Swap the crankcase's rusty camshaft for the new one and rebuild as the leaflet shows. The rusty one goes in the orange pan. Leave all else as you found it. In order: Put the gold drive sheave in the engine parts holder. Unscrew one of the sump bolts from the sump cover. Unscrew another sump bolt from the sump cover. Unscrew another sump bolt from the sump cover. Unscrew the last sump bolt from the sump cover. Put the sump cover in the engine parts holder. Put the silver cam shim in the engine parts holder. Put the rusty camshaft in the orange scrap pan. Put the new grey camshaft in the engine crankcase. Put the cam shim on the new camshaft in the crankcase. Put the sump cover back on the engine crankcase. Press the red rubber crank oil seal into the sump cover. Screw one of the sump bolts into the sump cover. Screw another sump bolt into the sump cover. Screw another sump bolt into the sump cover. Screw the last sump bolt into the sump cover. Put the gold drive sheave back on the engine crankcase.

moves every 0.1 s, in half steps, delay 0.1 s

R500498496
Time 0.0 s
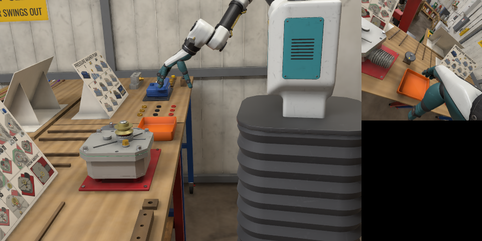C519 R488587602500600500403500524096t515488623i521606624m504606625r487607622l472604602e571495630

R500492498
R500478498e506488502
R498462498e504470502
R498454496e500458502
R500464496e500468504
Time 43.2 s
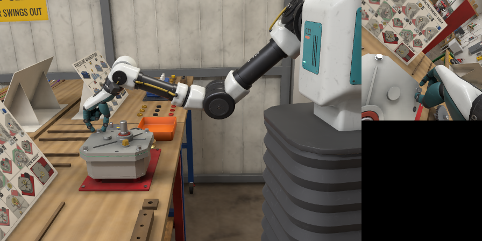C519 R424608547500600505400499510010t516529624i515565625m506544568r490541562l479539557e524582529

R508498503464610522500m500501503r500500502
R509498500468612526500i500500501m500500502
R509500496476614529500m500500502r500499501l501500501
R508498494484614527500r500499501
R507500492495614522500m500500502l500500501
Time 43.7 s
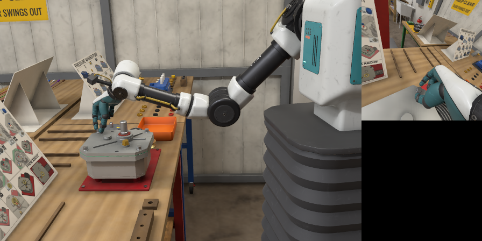C519 R425608547475596485448500586011t515528624i515565626m507544572r490541565l479539559e526586521

R504498489499614516500r500500501
R501496488502600508500m500499501
R500494491501580502500
R502494495502548499500
hold
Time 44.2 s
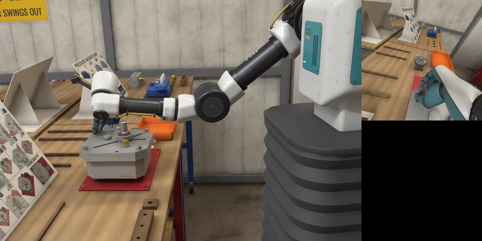C519 R424608547462592514535500594011t515528624i515565626m507544574r490540566l478539560e512573507

hold
hold
hold
Rt500505500i500493500
R501498497498498501500
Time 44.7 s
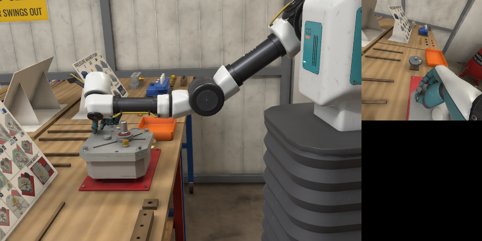C519 R425608547463592516539500592011t515528624i515565626m507544574r490540566l478539560e512572506

R502498499498496501500t500505500i501493499
R504496498500496500500t500505500i501498499
R504496498500496500500t500504500
R503496496500496500500t500501500i500498500
R502496499500492500500t500505498i501490497m500500499r500500499l501500499
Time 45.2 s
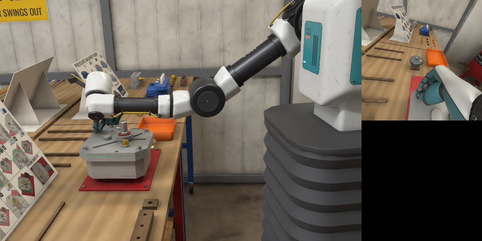C519 R425608547463592515537500593002t515535625i516561626m507544574r490540566l478539560e513574507

R502496499501486502500t501511496i502484495m500500497r500500497l501500497
R503496501501462502500t501515494i503480492
R504496503499436498500m500500497r500500497l501500497
R503494505500410491500m500500497r500500497l501500497
R500494504502392486500i503482493m500500497r500500497
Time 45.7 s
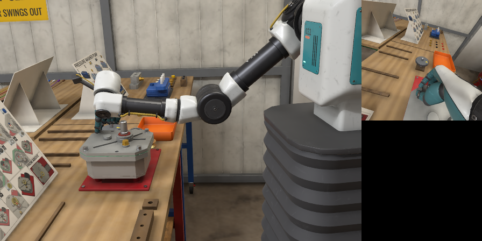C519 R425608547461592505514500599000t515536624i516559625m507544571r490540563l479539557e519581510

R497494504508384479500m500500497r500500497l500500498
R496492500515384475500m500500497r500500497l500500498
R495492498523386474500
R495494494530386475500m500500497r500501498l500501498
R497494493538390477500
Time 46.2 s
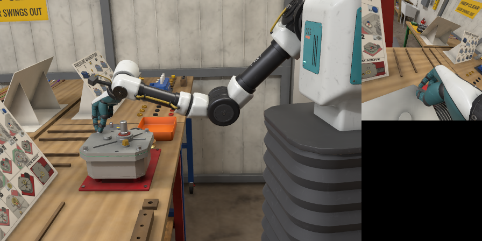C519 R424608548485598486429499570000t515536624i516558625m507544567r490540559l479539553e525585524

R499494489541392485500
R502494490546388494500t502515495m500501498r499501499l500501499
R506496490546386503500
R509496491542386509500
R511498495534386515500i503484494r500502499l500501500
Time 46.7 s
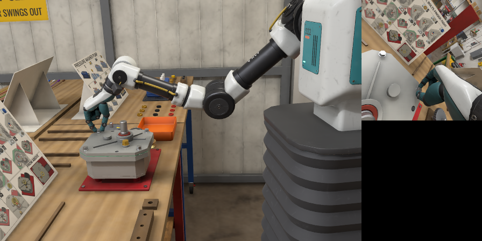C519 R424608547497599516401499483001t515535624i516558625m507545563r490541557l478541551e524582530

R511498499526388517500
R510498502517390516500
R508496503510404513500
R505496502504426509500
R504496500500452504500
